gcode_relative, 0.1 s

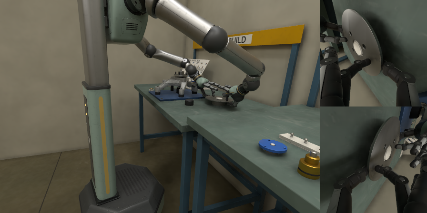R 599 -286 822, 28 77 -58, 2 60 80, 8, tips 0 -16 145, 23 97 134, 0 10 145, -23 95 136. L 606 -139 822, 23 -71 -67, 2 69 -72, 14, tips 0 18 144, 23 -85 142, 0 -13 146, -23 -87 141. Base. Camera -280 -1019 1088, 47 84 -28, 88 -48 1

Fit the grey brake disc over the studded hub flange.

T1 G91 G1 X-0.1 Y0.9 Z8.6 A0.0 B0.0 C0.0 S0.0
T1 M100 (index) 0.0 -2.6 1.3
T1 M100 (ring) 0.0 -1.0 -0.1
T2 G91 G1 X-0.5 Y0.0 Z8.3 A0.0 B0.0 C0.0 S0.2
T2 M100 (ring) 0.0 3.2 1.4
